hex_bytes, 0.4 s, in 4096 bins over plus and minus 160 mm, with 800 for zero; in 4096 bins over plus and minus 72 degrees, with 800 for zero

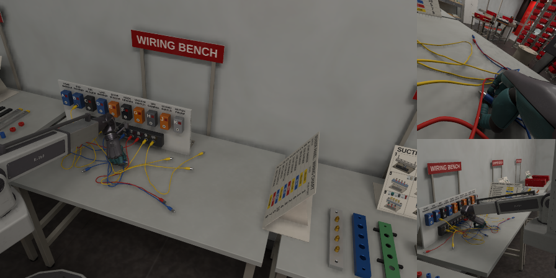R -359 1050 1219, 32 95 6, 17 0 -99, 10, tips 18 28 104, 18 68 104, 6 36 87, -9 31 78, -18 32 70. Base. Camera 1047, 4 58 81, 100 -6 0

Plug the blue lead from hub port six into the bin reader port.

800800800800800800F5B8068417FC8037D2806800800800800800800800800800800800800
